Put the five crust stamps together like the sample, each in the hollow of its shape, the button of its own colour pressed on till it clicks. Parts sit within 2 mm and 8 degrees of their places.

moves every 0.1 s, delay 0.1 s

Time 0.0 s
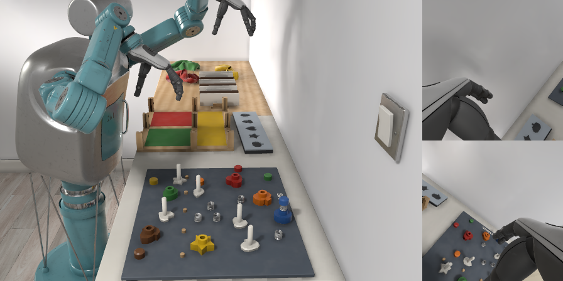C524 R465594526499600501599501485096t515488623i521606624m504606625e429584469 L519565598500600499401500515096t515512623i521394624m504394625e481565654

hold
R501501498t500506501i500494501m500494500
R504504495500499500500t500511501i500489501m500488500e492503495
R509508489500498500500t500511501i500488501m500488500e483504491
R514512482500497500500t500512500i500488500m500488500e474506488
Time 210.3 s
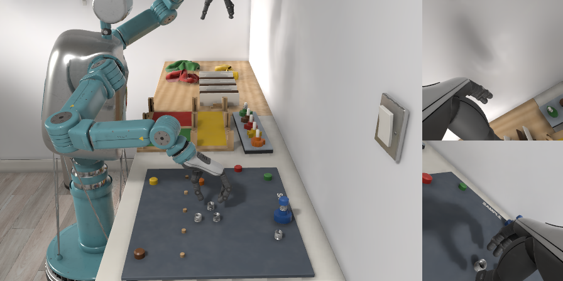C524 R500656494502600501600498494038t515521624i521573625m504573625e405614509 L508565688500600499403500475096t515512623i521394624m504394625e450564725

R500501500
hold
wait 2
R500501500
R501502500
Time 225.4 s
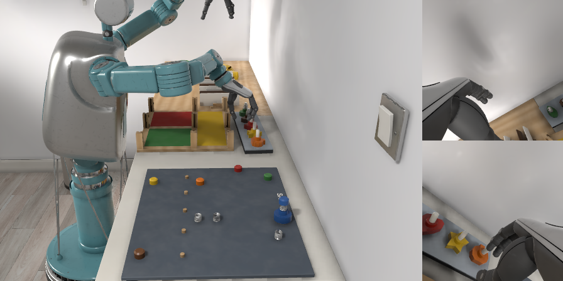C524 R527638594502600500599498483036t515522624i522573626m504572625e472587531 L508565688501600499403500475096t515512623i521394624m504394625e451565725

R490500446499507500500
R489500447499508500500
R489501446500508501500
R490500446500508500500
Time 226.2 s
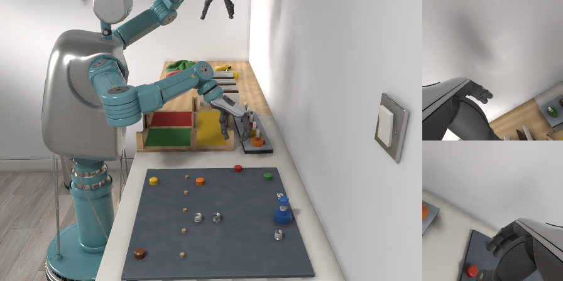C524 R518638548502600500593498463036t515522624i522573626m504572625e438599510 L508565688500600499403500475096t515512623i521394624m504394625e450564725

R487501446499508500500
R488500448500507500500
R489497448500507500500e472512498
R489498450500507500500
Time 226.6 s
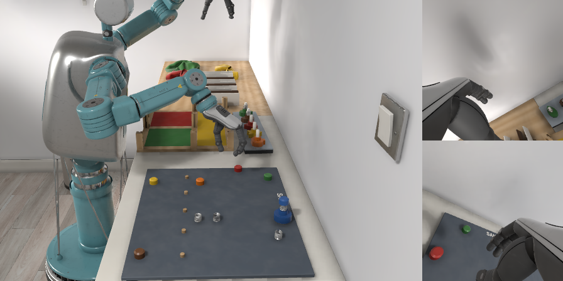C524 R513638526502600500588498453036t515522624i522573626m504572625e425605507 L507565688501600499403500475096t515512623i521394624m504394625e451565725

R490499452499507500500
R490501454499507500500e483509501
R489502456500506500500
R490501459500506500500
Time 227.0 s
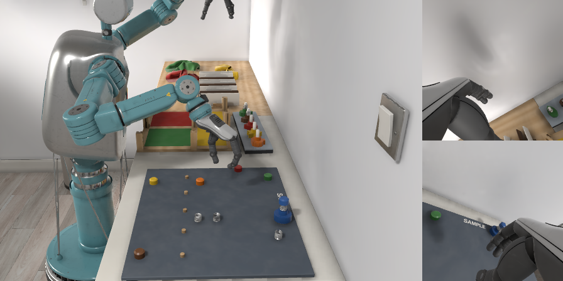C524 R508638506502600500583498445036t515522624i522573626m504572625e417609507 L508565688501600499403500475096t515512623i521394624m504394625e450564725

R492501460499506500500
R494504464499505500500e494505501
R494508469500504500500
R495514474
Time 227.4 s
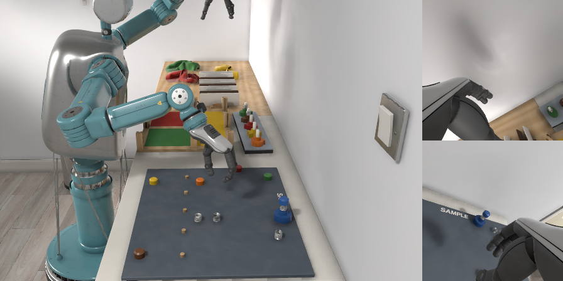C524 R505639491502600500579498439036t515522624i522573626m504572625e414611508 L508565688500600499403500475096t515512623i521394624m504394625e450564725

R496518477500502500500
R498518481
R499516484
R500516489
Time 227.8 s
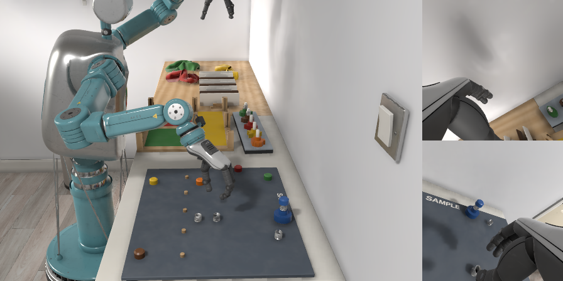C524 R504647483502600500578498438036t515522624i522573626m504572625e413611508 L508565688500600499403500475096t515512623i521394624m504394625e450564725

R500516492499501500500
R501515496
R501512498
R500510499e499505501
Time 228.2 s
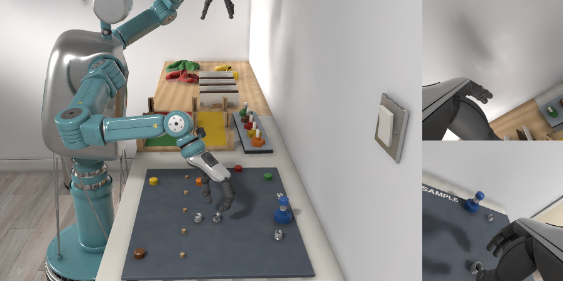C524 R505653481502600499578498437036t515522624i522573626m504572625e412611508 L508565688500600499403500475096t515512623i521394624m504394625e450564725

R499509500
R499506500
R499503501
hold
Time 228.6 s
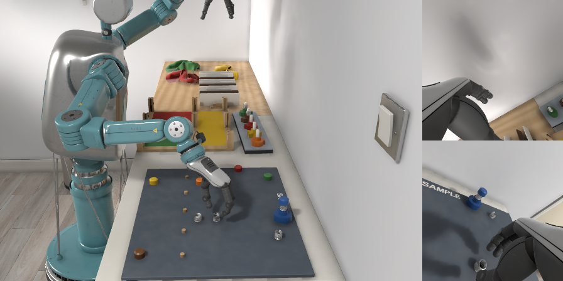C524 R504655480502600499578498437036t515522624i522573626m504572625e412612508 L508565688500600499403500475096t515512623i521394624m504394625e450564725

hold
hold
R500502500
R500503499
R500506499
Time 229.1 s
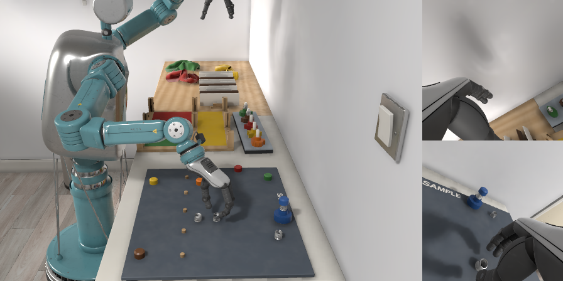C524 R504656480502600499578498437036t515522624i522573626m504572625e412612508 L508565688500600499403500475096t515512623i521394624m504394625e450564725

R500509500
R500511500
R501510499
R500507499
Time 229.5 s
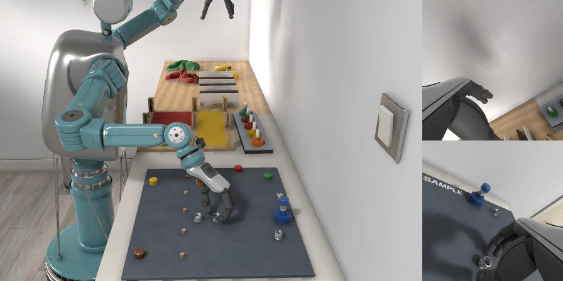C524 R504660480502600499578498437036t515522624i522573626m504572625e412613508 L508565688500600499403500475096t515512623i521394624m504394625e450564725

R500504499
hold
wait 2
Rt500506500i500494500m500496501
hold
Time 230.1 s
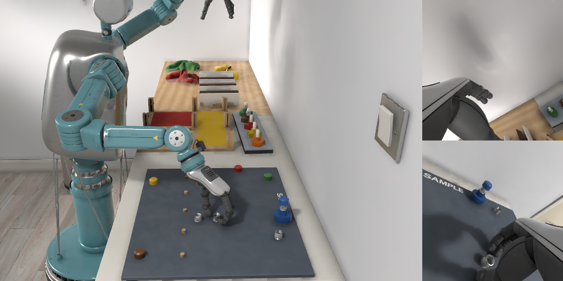C524 R504661480502600499578498437036t515522624i521572626m504572625e412613508 L508565688500600499403500475096t515512623i521394624m504394625e450564725

Ri500493500m500495500
Rt500505500i500493500m500494500
Rt500504500i500493500m500494500
Rt500504500i500493500m500495500
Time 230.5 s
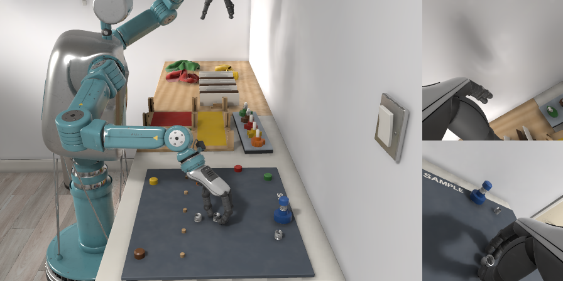C524 R504661480502600499578498437021t515529624i522564626m504565626e412613508 L508565688500600499403500475096t515512623i521394624m504394625e450564725

Rt500504500i500493500m500494500
Rt500505500i500493500m500494500
Rt500500499i500498499m500494500
Rt500499500m500494500
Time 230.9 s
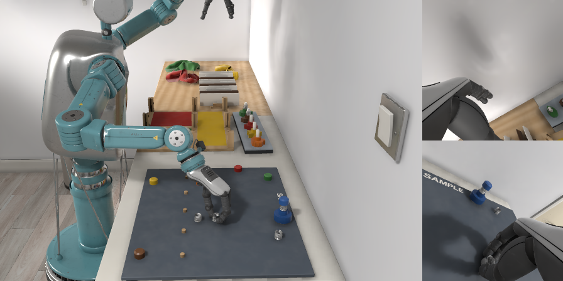C524 R504661480502600499578498437012t515531625i522558627m504559626e412613508 L508565688500600499403500475096t515512623i521394624m504394625e450564725

Rt501505499i499494498m500499499
Rt501511498i499492499m501499499
Rt501512497i499492498
Rm500498499
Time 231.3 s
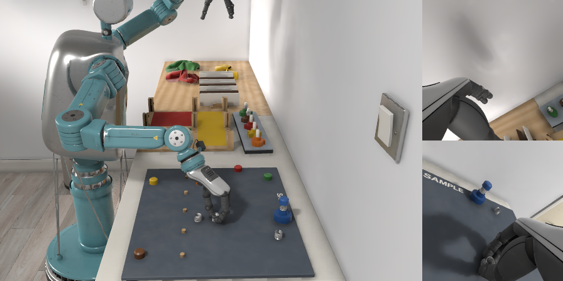C524 R504661480502600499578498437011t515531625i521556627m504557626e412613508 L508565688500600499403500475096t515512623i521394624m504394625e450564725

Rt501509498
R499500500
R500497500
R500494500
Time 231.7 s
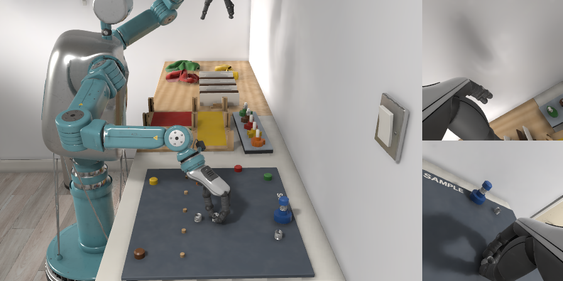C524 R504661480502600499578498437010t514531625i521556626m504557626e412613508 L508565688500600499403500475096t515512623i521394624m504394625e450564725

R500488500
R500482500
R501476503e502500500
R503472508
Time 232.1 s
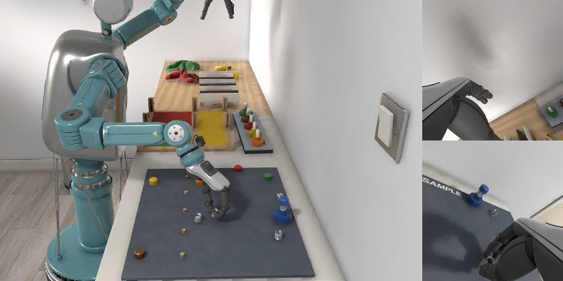C524 R504655480502600499578498437010t514531625i521556626m504557626e412612508 L508565688500600499403500475096t515512623i521394624m504394625e450564725

R505468517500499500500
R506468527500498500500
R509475537500497500500
R512485544500495500500t502510497e512496499
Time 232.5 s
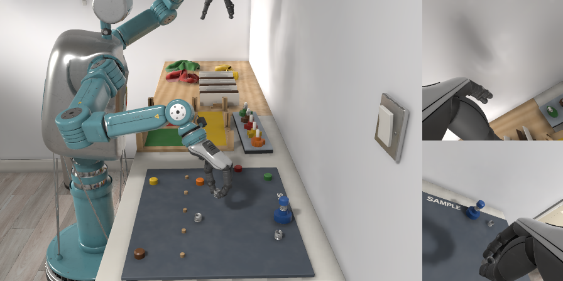C524 R506642489503600499579497439010t514531625i521556626m504557626e414610507 L508565688500600499403500475096t515512623i521394624m504394625e450564725

R514494549501494500500
R514498551501494500500
R512500552500494501500
R511500552500493501500e520493500
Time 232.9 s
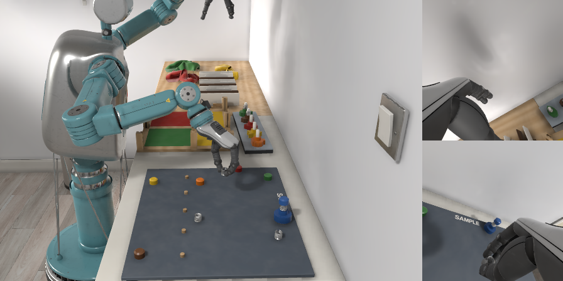C524 R512640509503600499584497445010t515532625i521556626m504557626e421607507 L508565688500600499403500475096t515512623i521394624m504394625e450564725

R513499553501493500500
R515498553501493500500
R514497552500493500500
R512498552500493500500
